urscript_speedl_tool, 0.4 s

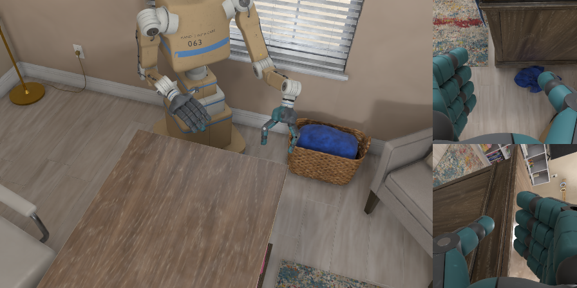R -72 1337 1363, 66 31 -69, -4 -89 -45, 33, tips 0 -31 180, 43 27 183, 14 27 183, -14 27 183, -43 27 183. L 294 1426 1327, -20 79 -58, -95 0 32, 106, tips 0 67 181, 43 -64 184, 14 -64 184, -14 -64 184, -43 -64 184. Camera 2145, 0 73 68, 100 0 0

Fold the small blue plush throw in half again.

speedl(in_tool([-0.009, -0.037, 0.009, 0.13, -0.03, 0.19]), a=5) # right
rq_move(203) # right
set_thumb([0.000, 0.000, 0.000]) # right
set_index([0.000, 0.000, 0.000]) # right
set_middle([0.000, 0.000, 0.000]) # right
set_ring([0.000, 0.000, 0.000]) # right
set_little([0.000, 0.000, 0.000]) # right
speedl(in_tool([0.000, 0.000, -0.001, 0.01, 0.00, -0.01]), a=5) # left
rq_move(81) # left
set_thumb([0.000, 0.000, 0.000]) # left
set_index([0.000, 0.000, 0.000]) # left
set_middle([0.000, 0.000, 0.000]) # left
set_ring([0.000, 0.000, 0.000]) # left
set_little([0.000, 0.000, 0.000]) # left
